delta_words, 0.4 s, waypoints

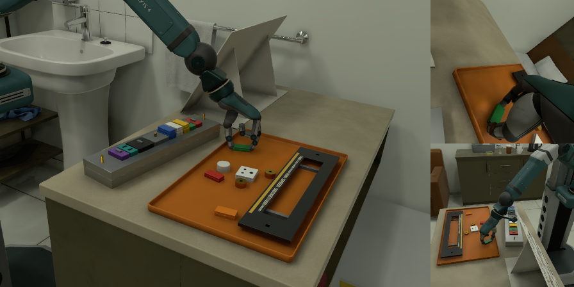R 95 456 970, -1 100 -7, 100 0 -5, 20, tips 16 23 124, 15 72 125, 7 44 67. Base. Camera 475, 3 43 90, 100 -6 0

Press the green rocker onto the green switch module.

R up 2 close 15t502524493i503476493m500500497 B500500500
